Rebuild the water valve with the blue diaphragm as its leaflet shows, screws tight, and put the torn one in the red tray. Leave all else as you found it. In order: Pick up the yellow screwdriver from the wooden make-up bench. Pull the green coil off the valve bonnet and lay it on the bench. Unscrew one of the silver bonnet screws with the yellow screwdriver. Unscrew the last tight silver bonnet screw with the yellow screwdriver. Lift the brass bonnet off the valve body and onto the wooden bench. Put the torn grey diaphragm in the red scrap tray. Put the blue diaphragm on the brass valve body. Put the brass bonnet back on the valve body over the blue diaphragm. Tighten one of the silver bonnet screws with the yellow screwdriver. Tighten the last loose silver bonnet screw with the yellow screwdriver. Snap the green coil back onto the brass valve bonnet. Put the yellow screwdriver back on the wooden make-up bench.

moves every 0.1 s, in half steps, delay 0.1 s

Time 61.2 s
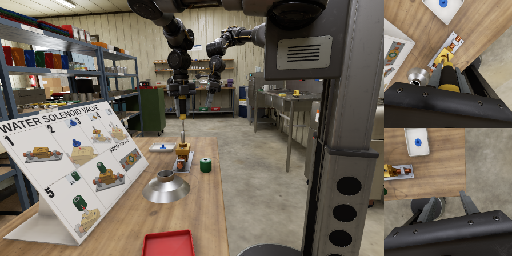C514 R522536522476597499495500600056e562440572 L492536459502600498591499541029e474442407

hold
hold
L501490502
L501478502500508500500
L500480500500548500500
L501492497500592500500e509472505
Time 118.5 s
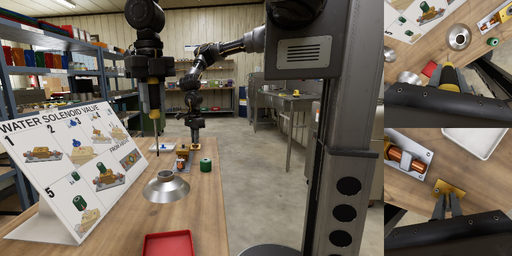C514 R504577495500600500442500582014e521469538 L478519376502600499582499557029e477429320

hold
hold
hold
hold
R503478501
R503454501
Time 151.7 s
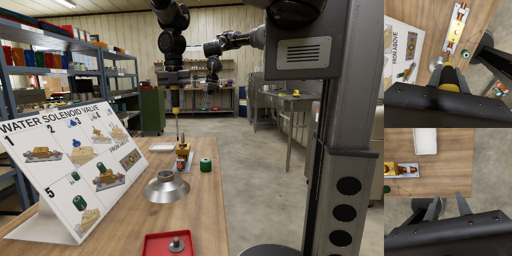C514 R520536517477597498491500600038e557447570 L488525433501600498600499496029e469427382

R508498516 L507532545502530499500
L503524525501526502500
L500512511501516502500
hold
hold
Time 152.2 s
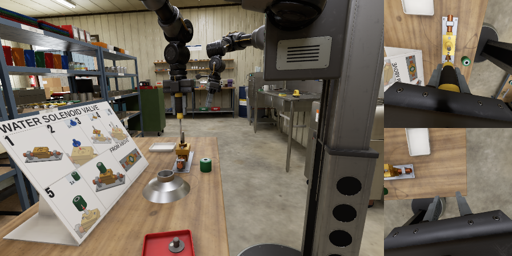C514 R522536521476597498494500600038e564448574 L489532444500600498596500472029e471433395

L501500497500500500500
L499500498
hold
hold
hold
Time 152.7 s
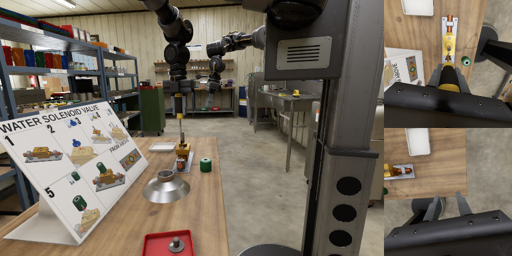C514 R522536521476597498494500600038e564447573 L489532444500600498596500472029e471433394

L502500499500466500500
L502502499500432500500
L502502499500418500500e497510497
L502502499500416500500
L504504499500418500500
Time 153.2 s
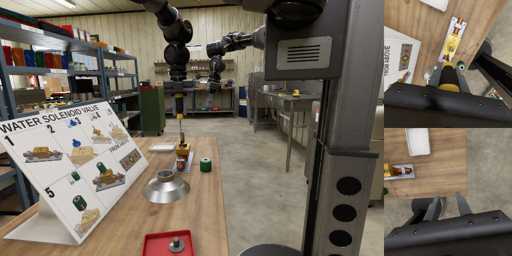C514 R522536521476597498494500600038e564448573 L490533444500600499599500511029e470435394

L504504499500422500500
L502500499500452500500
L500500500
hold
L502500499500500500500
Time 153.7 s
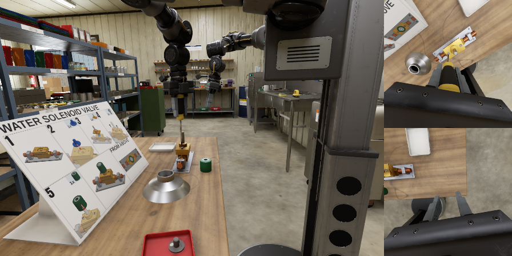C514 R522536521476597498494500600038e564448573 L490533443501600499580500560029e469438393

hold
hold
hold
L501500502500498500500
L503504501500496500500
L502510499500496500500
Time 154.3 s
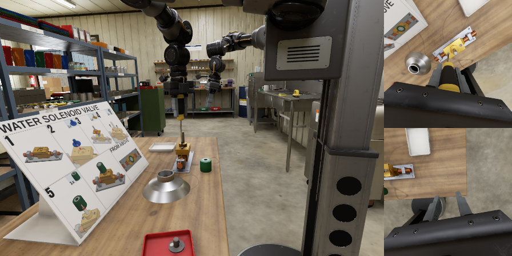C514 R522536521476597498494500600038e564448573 L490533443501600499580500560029e469438393

L502516499500500500500
L502510499500508500500
L502504499500520500500
L502504499500556500500e505486507
L500504500499594498500
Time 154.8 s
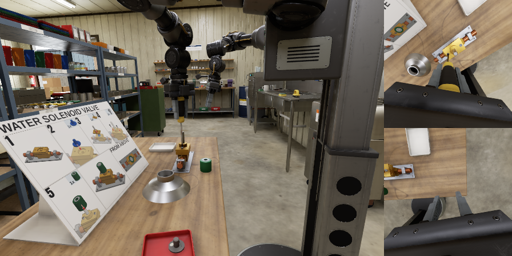C514 R522536521476597498494500600038e564447573 L490536443501600499583500556029e469440393

L500504500499612498500
L500504500499616498500
L500504500499614498500e508482510
L502504499499614498500
L502504499500614500500
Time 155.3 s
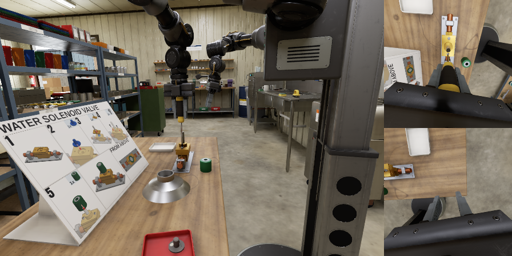C514 R522536521476597498494500600038e564448573 L490536444500600498593499464029e471435396

L502504499500618500500e508480510
L500504500499616498500
L501504502499616498500
L501504502499616498500e510484509
L501504502499616498500
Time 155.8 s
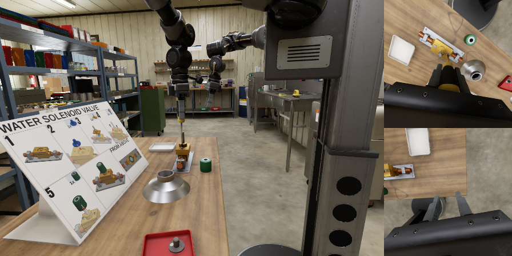C514 R522536521476597498494500600038e563447574 L490536444498600499514499401029e473430398

L503504501500614500500
L502504499502614499500e509484507
L500504500501616497500
L501504502499616498500
L503504501500616500500
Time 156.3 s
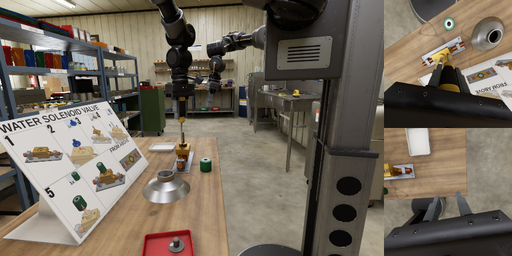C514 R523536521476597498494500600038e564447573 L490536444499600500421499439029e476425400

L503504501502616499500e509486507
L500504500502616499500e502496499
L500504500501614497500e496506495
L500504500501616497500
L502504499502616499500e497504499
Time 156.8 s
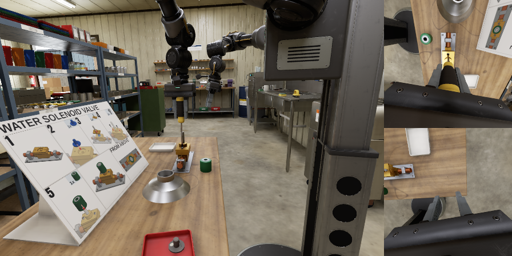C514 R523536521476597498494500600038e564448573 L491536444500600501408499539029e477423401

L502504499500616500500e495508498
L500504500500606500500
L500504500501568497500
hold
hold
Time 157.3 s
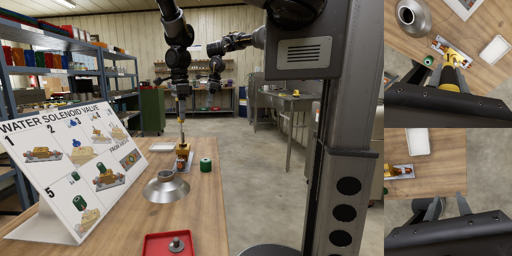C514 R523536521476597498494500600038e564447573 L491536444501600500475500597029e477422401

L501504502500502500500
hold
hold
L500490500
L500476500502492499500
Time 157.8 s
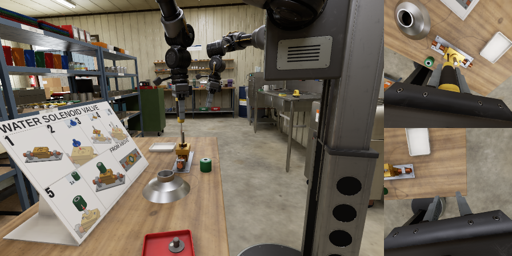C514 R523536521476597498494500600038e564447574 L491536444501600500478500598029e478422401

L500478500502450499500
L500492500500408500500
L500502500500388500500e491516493
L498502501500384500500
L498500501500382500500
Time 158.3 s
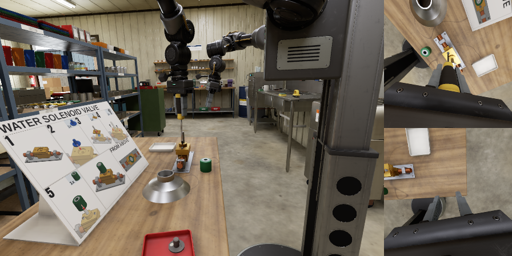C514 R522536521476597499494500600038e564447573 L491533444500600501429499570029e476422398

L500500500500382500500e492516497
L500502500500384500500
L500502500500384500500
L498500501501382502500
L498500501499384503500e497512503
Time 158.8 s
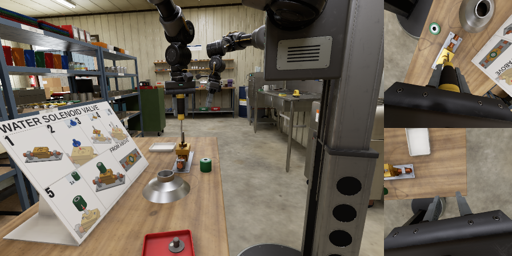C514 R522536521476597498494500600038e564447573 L490533444500600501405500469029e474427396

L500502500500384500500
L502500499500382500500
L501500497500380500500e494514496
L499500498500380500500
L500500500500382500500
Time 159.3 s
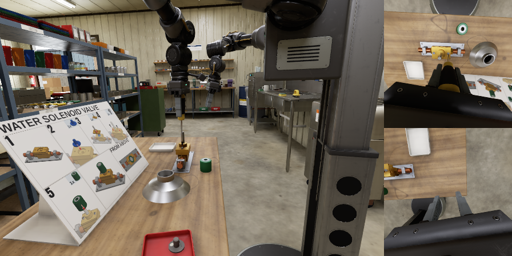C514 R522536521476597498494500600038e564448573 L490533444498600500483499401029e472432396

L501500497500382500500
L501500497500382500500e493516494
L501500497500382500500
L501500497500382500500
L500500500500382500500
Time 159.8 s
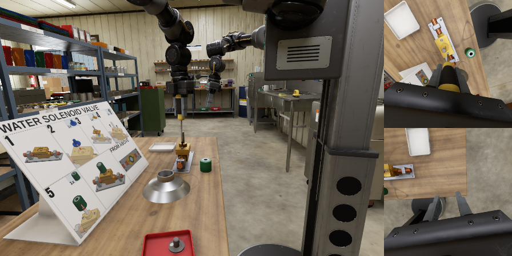C514 R522536521476597498494500600038e564447573 L490533444499600499580500440029e470437394

L500500500500382500500e496512495
L500500500500390500500e502488499
L502500499500430500500
hold
hold
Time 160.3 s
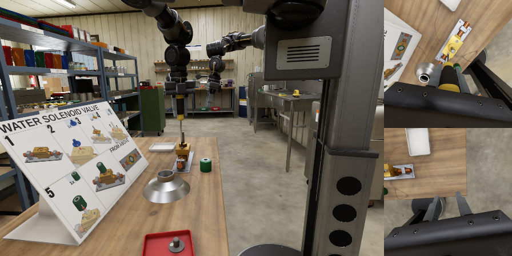C514 R522536521476597498494500600038e564447573 L490534444501600499595500530029e469438393

L500500500500500500500
hold
hold
hold
L499510498
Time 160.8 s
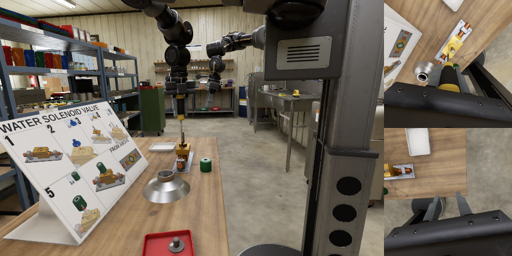C514 R522536521476597498494500600038e564447573 L490534444501600499595500532029e469438394

L499520498500502500500
L499516498500508500500
L500506500500522500500
L501506497500558500500e504490505
L499506498500594500500
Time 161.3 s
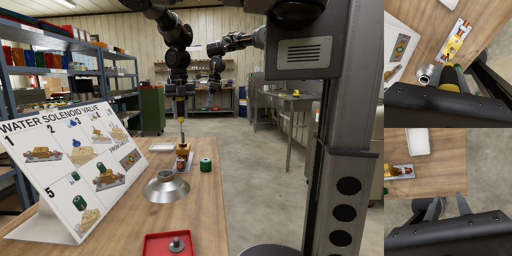C514 R523536521476597499494500600038e564447574 L490536444500600499598500519029e469440394

L500506500499612498500
L500506500499616498500e510482513
L500506500500616500500
L502506499500614500500
L500506500500614500500
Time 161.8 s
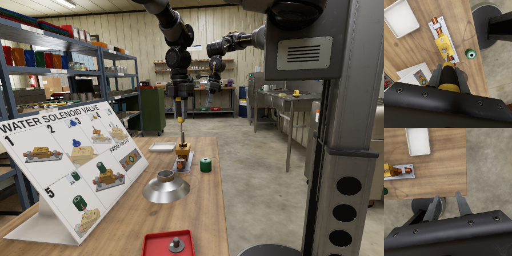C514 R523536521476597499494500600038e564448573 L490536444499600499568500427029e471434396

L500506500499616498500e508482510
L500506500500616500500
L502506499500614500500
L500506500500616500500
L500506500500616500500e510484509
